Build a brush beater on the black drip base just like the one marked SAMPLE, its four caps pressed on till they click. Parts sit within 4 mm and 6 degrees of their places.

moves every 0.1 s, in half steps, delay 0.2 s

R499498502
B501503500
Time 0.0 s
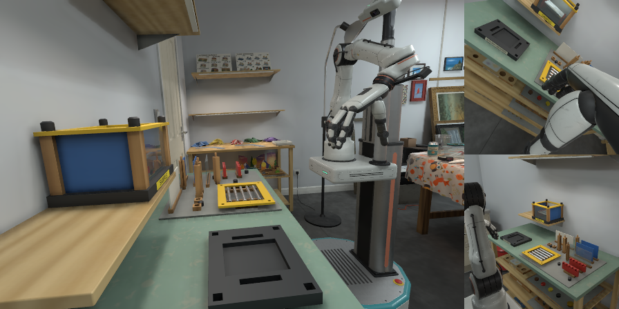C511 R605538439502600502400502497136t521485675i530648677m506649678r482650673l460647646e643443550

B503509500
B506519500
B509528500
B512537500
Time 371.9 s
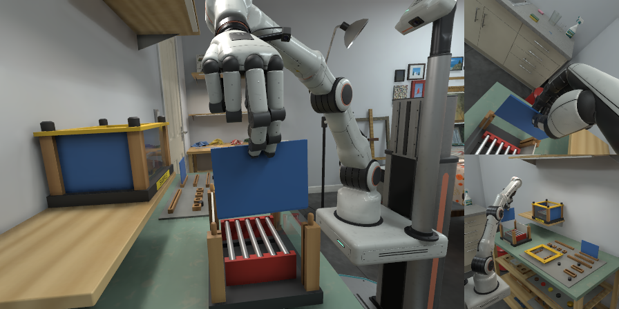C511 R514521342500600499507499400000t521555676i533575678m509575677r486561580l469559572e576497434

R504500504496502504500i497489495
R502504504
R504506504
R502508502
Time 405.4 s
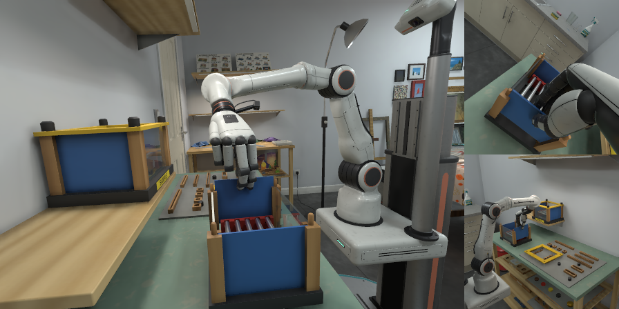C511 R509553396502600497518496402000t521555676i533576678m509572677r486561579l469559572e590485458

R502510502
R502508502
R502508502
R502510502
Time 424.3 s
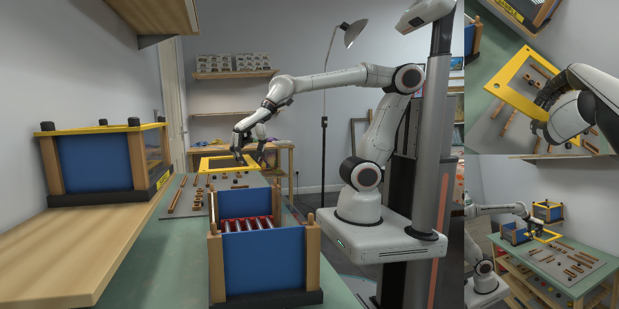C511 R513549457502600503400502495025t521544676i533591678m509590678r486561579l469560572e650485463

R502470448
R502472446500498502500
R502476444
R502480440
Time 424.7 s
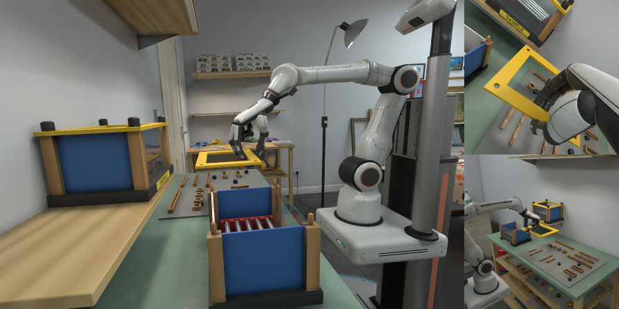C511 R514544447502600503400502495025t521544676i534591678m509590678r486561579l469560572e650485467

R504486440
R506490441
R506496441
R506498439
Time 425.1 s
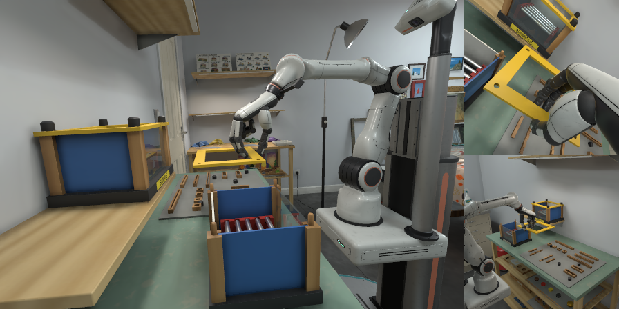C511 R514540432501600504400501494025t521544676i533591678m509590678r486561579l469560572e647484473

R508498439
R512498441
R512498441
R512498441
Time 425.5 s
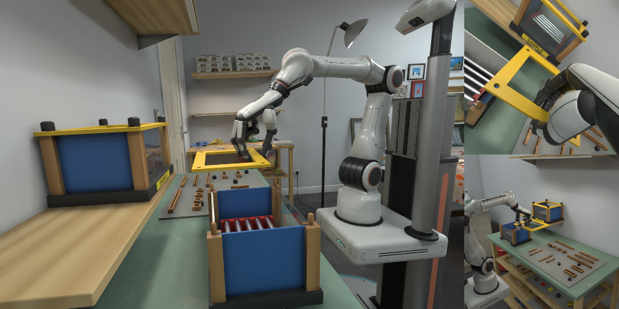C511 R516540420501600504400501494025t521544676i533591678m509590678r486561579l469560572e643484476

R512498441
R514498443
R514498443t503522494
R514498441
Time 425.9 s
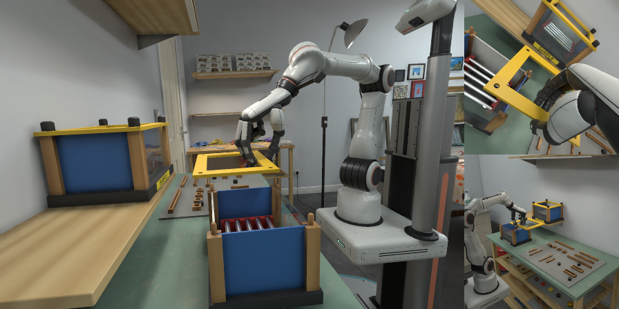C511 R519540406501600504400501494025t521544676i533591678m509590678r486561579l469560572e636482478

R512498443
R514498443
R514498443
R516500443
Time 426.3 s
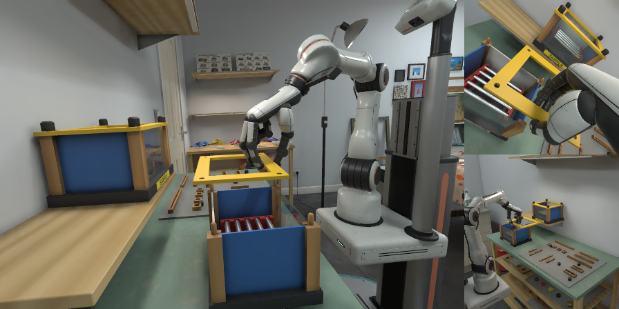C511 R521540394501600504400501494025t522544676i534591678m509590678r486561579l469560572e631481476

R516504443
R516508443
R516510443
R514512449
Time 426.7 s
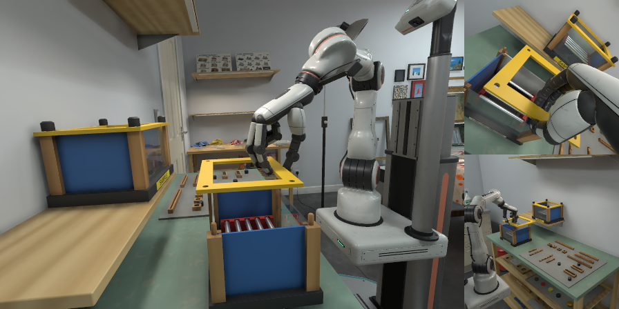C511 R525541379501600504400501494025t522544676i534591678m509590678r486561579l469560572e624480471

R509512457
R506512467
R502510478
R503508488
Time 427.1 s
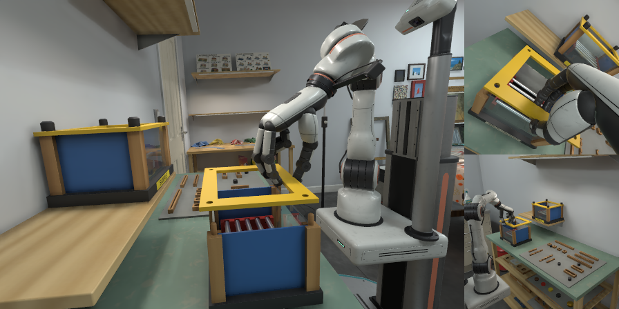C511 R527544369501600504400501494025t522544676i534591678m509590678r486561579l469560572e619480466

Rt501522494i498486496
hold
hold
hold
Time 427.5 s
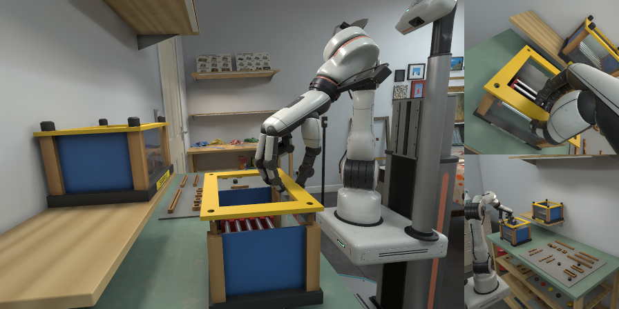C511 R527546367501600503400502494025t521544676i533590678m509590678r486561579l469560572e619479465

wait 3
R498496502
hold
R500496504
hold
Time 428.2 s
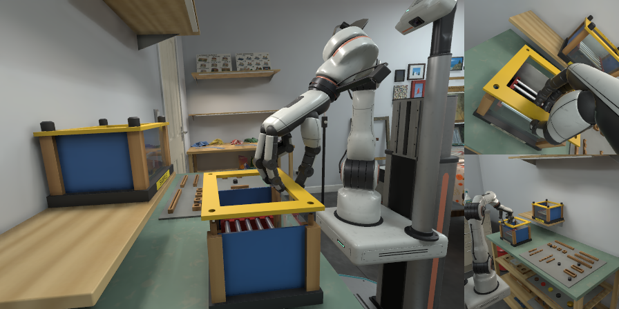C511 R527545367501600503400502494025t521544676i533590678m509590678r486561579l469560572e619479465

hold
hold
R502500502
R502504502498500500500
R502506502
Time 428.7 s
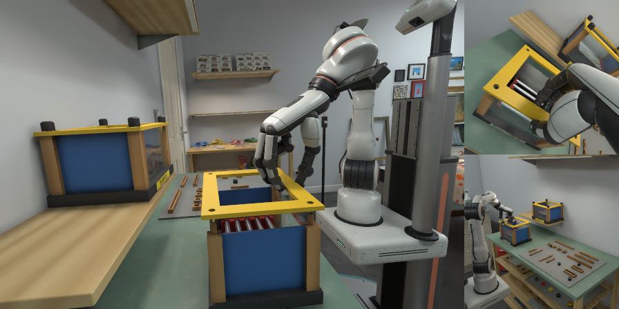C511 R527545367501600503400502494025t521544676i533590678m509590678r486561579l469560572e619479465

R500506504498500500500
R502506504
R502506504498502500500
hold
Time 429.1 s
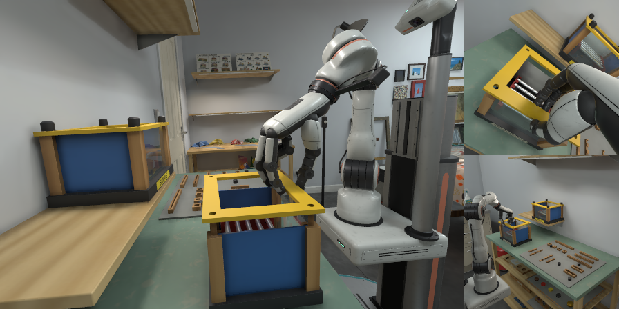C511 R527547367502600502400502494025t521544676i533590678m509590678r486561579l469560572e619479465

R500500502498500500500
hold
hold
hold
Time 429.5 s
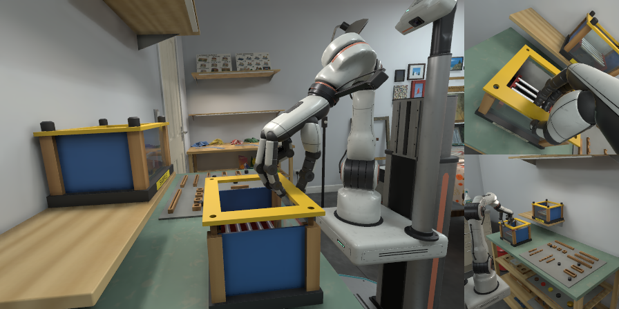C511 R528548367503600501400503495025t521544676i533590678m509590678r486561579l469560572e619479466

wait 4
R500498504
hold
R500500502
R500500502
R500500502
R500500504
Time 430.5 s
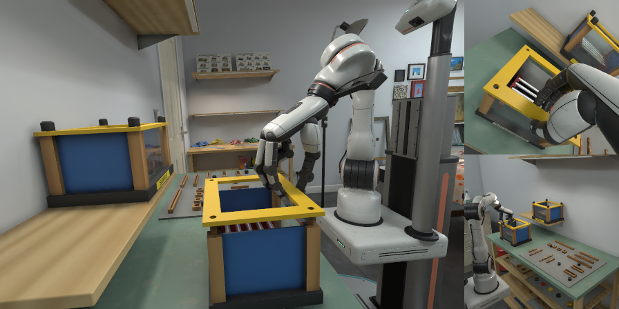C511 R528549367503600501400503495025t521544676i533590678m509590678r486561579l469560572e619479466

R500502504
R500502502
R500502502
R500502502
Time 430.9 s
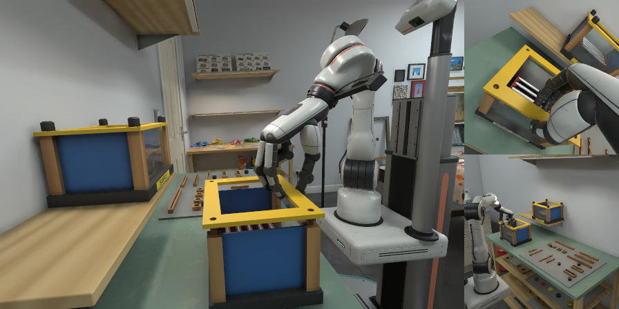C511 R527550368503600501400503495025t521544676i533590678m509590678r486561579l469560572e619479466

R500502504
R500504504
R500504502
R500502502
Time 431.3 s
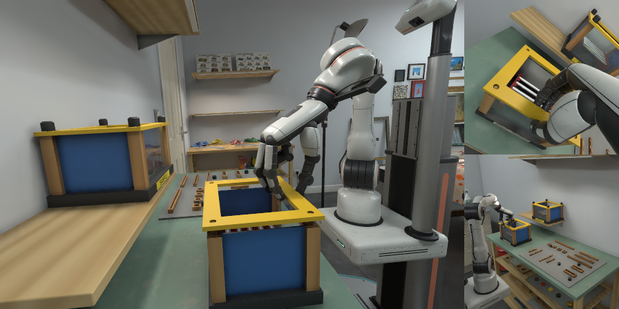C511 R527551368503600501400503495025t521544676i533590678m509590678r486561579l469560572e619479466

R500502502
R502502502
R502502502
R500502502
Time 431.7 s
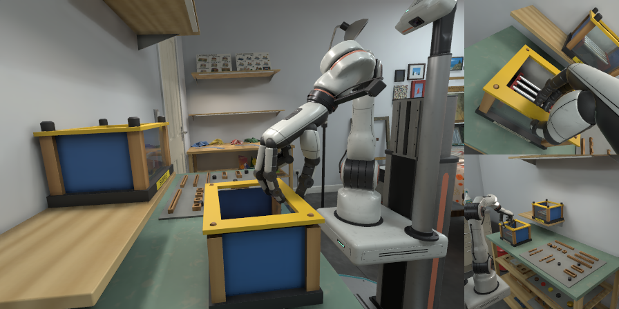C511 R527552368503600501400503495025t521544676i533590678m509590678r486561579l469560572e619479465

R500502502
R500502504
hold
R500498502
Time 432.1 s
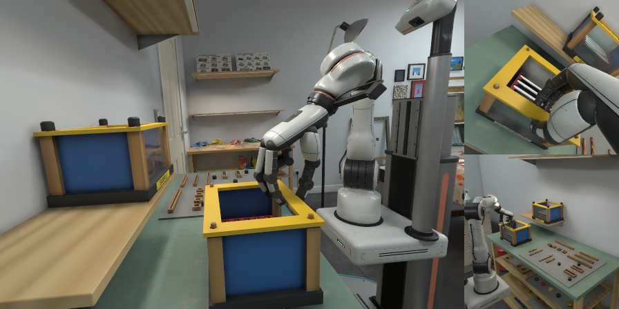C511 R527553367503600501400503495025t521544676i533590678m509590678r486561579l469560572e619479465

R500500502
R500500502
hold
hold
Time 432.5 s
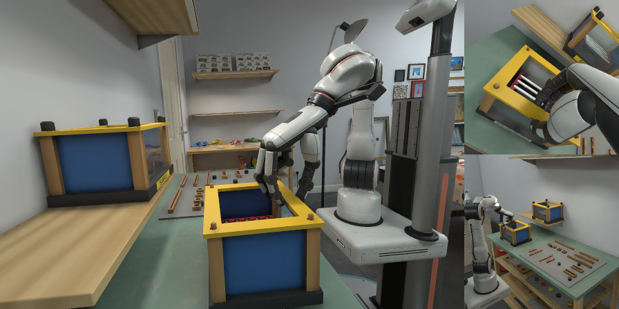C511 R527553367503600501400503495025t521544676i533590678m509590678r486561579l469560572e619479465

R500498502500500500500t502512497i499493498m499492497
Rt500501500i500499500m500499500
Rt500499500i500501500m500501500
Rt500499500i500501500m500502500
Rt500499500i500502500
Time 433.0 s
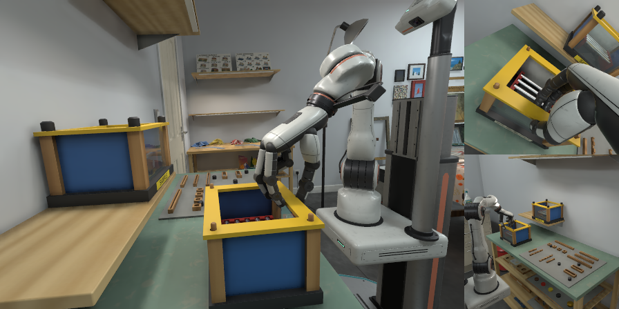C511 R527554367503600501400503495027t521542677i534591678m509591678r486561579l469560572e619479465

Rt500498500i500503500m500502500
Rt500492500i500507500m500507500r500498503l500499502
Rt500490500i500508500m500509500r500497508l501496505
Rt500493500r500498506l501498505
Rr500499504l501498507
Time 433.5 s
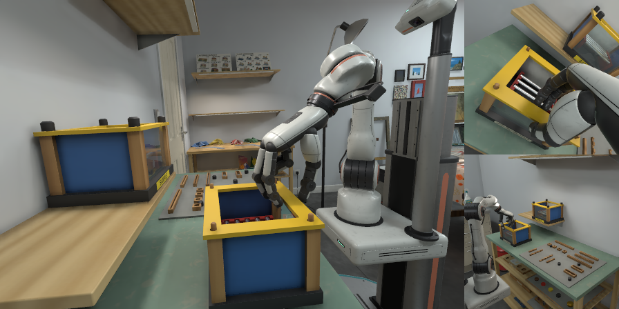C511 R527554367503600501400503495040t521536677i534597678m509597678r486559581l468559573e619479465

Rr500501505
Rr500501505l501499506
Rr500501504l501499503
Rr500500503l500500502
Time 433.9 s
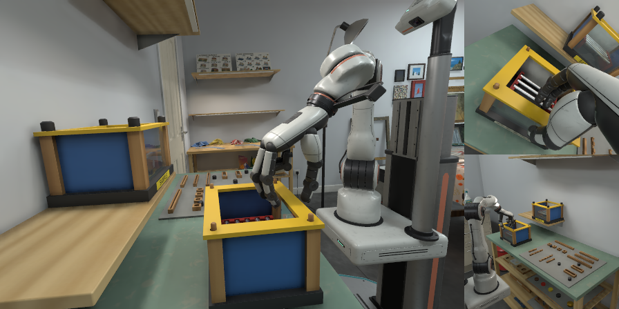C511 R527554367503600501400503495049t521531677i534601678m509602678r486558590l470556582e619479465

Rr500499502l500500501
hold
Rr500499501
R500492502t501496500i500504500m500504500
R500478502t501491500i500510500m500510500
R499464508t500486500i500515500m500514500
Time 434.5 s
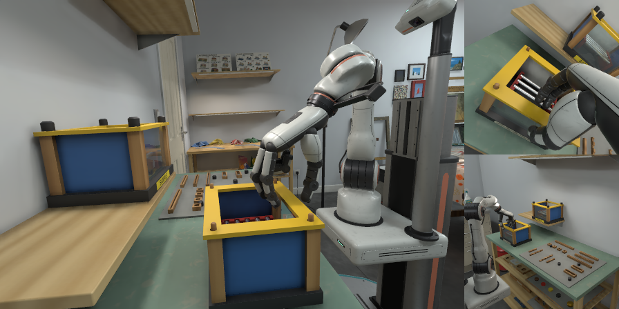C511 R527553367503600501400503495049t521531677i534601678m509602678r486557593l470555584e619479465

R491450517t500484500i500516500m500516500
R478450530t500483500i500517500m500516500
R461458547t500483500i500516500m500517500
R453474564t500483499i500516499m500517499
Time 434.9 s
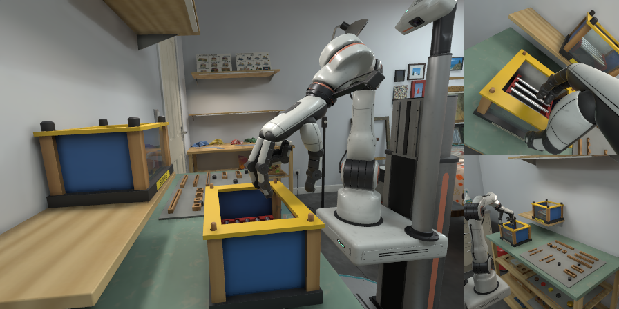C511 R526545369503600501400503495085t521514677i534620679m509620678r486557594l470555584e620480466

R447488570t501488500i500515499m500517499
R447498572t500488499i500515498m500515499
R449502572t500489499i500509499m500509500
R451504574
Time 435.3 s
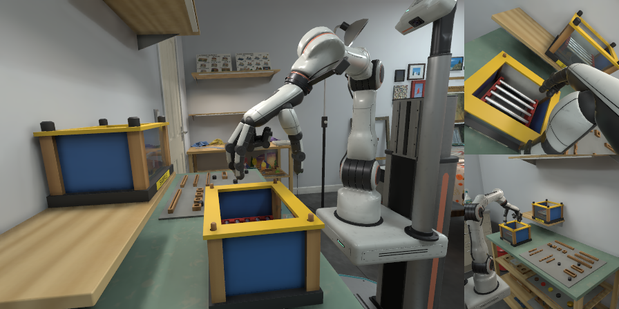C511 R517541381503600501400503494123t522495677i534639678m509640678r486557594l470555584e622480468

R451506572502502504500
R451508572
R453510572500504504500
R451512574
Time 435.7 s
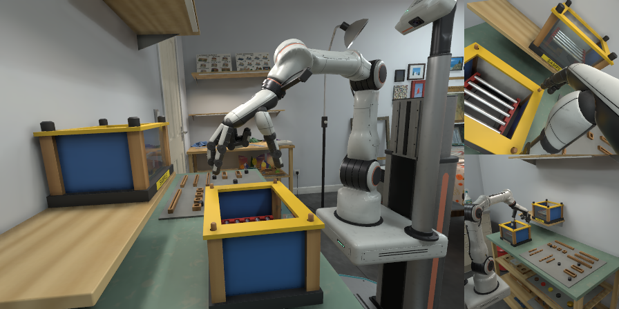C511 R504542398503600501400503495136t522484675i534648677m509649678r486557594l470555584e623480468

R451510572
R451514570502502504500
R453516568
R455524566
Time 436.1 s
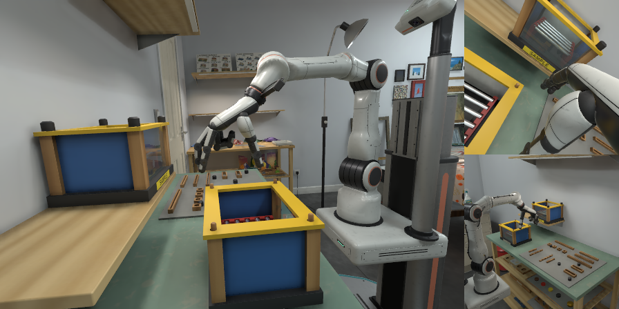C511 R493545414502600501400502496136t522484675i534648677m509649678r486557594l470555584e622480466

R453532566500500504500
R455540564
R456546559
R458548555
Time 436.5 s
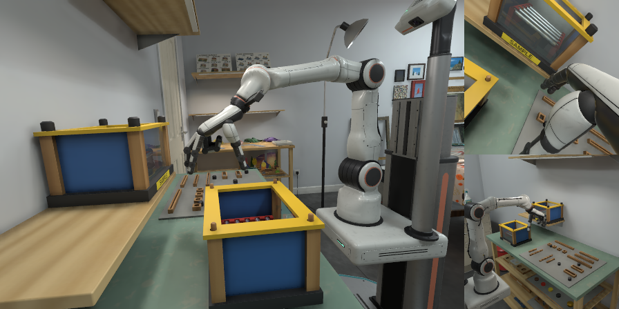C511 R484550426501600501400501496136t522484675i534648677m509649678r486557594l470555584e618479465

R460554555
R464556553
R468560553500502504500
R473560548
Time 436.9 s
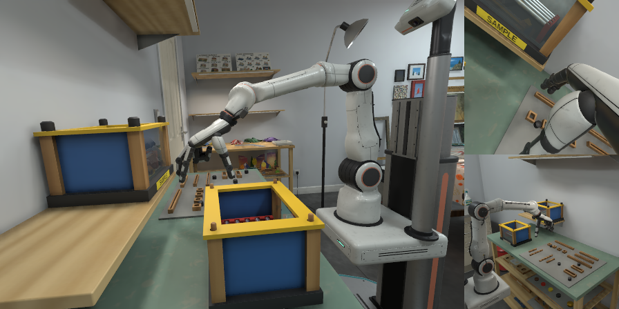C511 R473562440501600501400501496136t522484675i534648677m509649678r486557594l470555584e608480464

R481552538
R488542527
R493534519
R497522512
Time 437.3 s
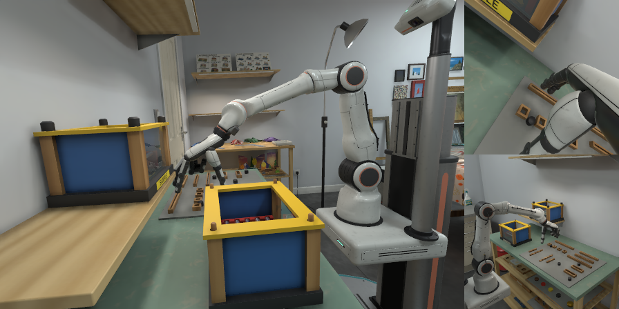C511 R467574450500600501400500497136t522484675i534648677m509649678r486557594l470555584e601481465

hold
R502500500
hold
R502498500
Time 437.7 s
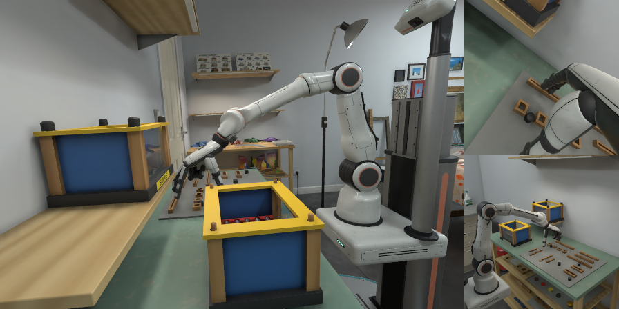C511 R466578452499600501400499497136t522484675i534648677m509649678r486557594l470555584e600481465

hold
hold
R502498500
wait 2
R502498500
hold
Ri498500500m499486500
Ri493500500m498452489
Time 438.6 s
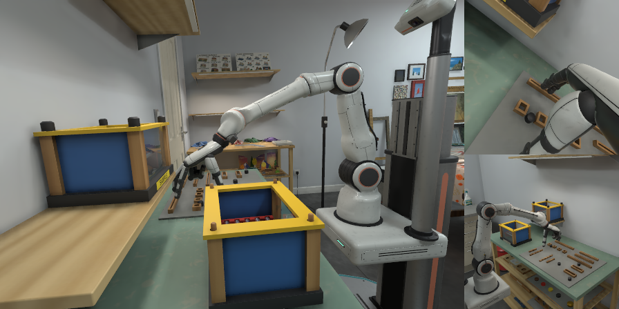C511 R466578451499600501400499497136t522484675i534648677m509649678r486557594l470555584e600481465

Ri490500499m498425458
Ri491500499m500437436
Ri497500500m500471449
Ri497501500m501492479
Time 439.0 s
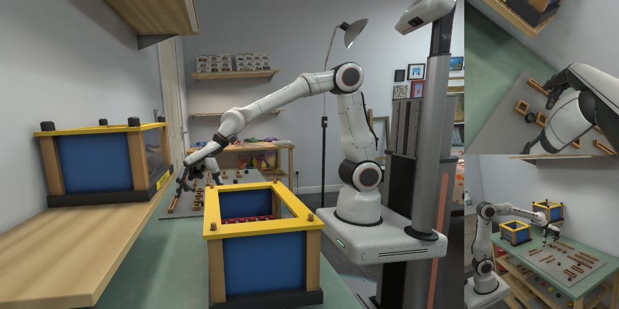C511 R466578451499600501400499497103t522484675i524648676m507570634r486557594l470555584e600481465

Rm501498490
Rm501498494
Rt500509502i500497501
R502500500t500514501i500492501
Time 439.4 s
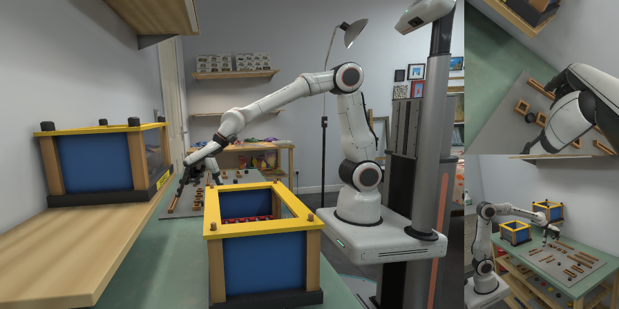C511 R466578451499600501400499497099t522484675i522647677m509562607r486557594l470555584e600481465

R502504500t500515501i500488501
R500506500t499511500i499491500
R500508500t500511500i500494498
R500508500t500512500i500493499
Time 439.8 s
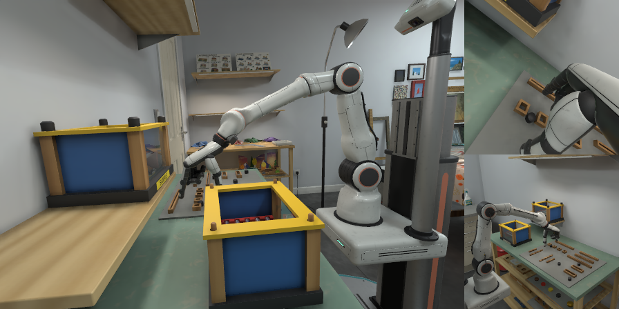C511 R466579451499600501400499497074t522501677i521633679m509562606r486557594l470555584e600482465

R500510500t500511500i500490500
R500510500t500510500i500488500
R502510502t500509500i500488500
R502510502t500509500i500489500
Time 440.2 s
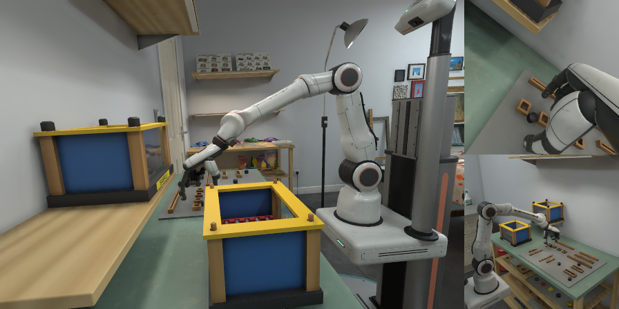C511 R466582451499600501400499497055t521516677i521621678m509562606r486557594l470555584e599482465

R502510502t500509500i500488500
R502510500t500509500i500488500
R502508500t500509500i500488500
R502508500t500510500i500489500
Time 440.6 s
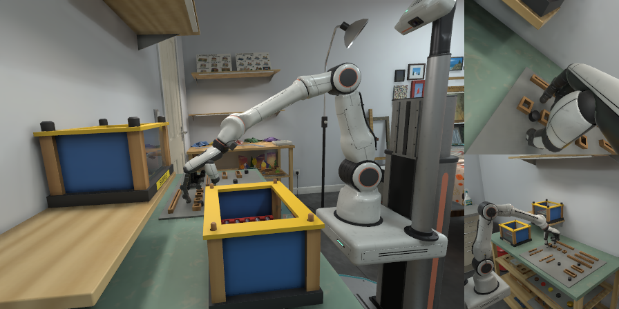C511 R466584451499600501400499497035t522527677i522606678m509562606r486557594l470555584e598482465

R502506500t500509500i500494500
R500504500t500504500i500496500
R500502502t500501499i500497499
R502504502t500505499i500493499m500500498r500500498l500500499
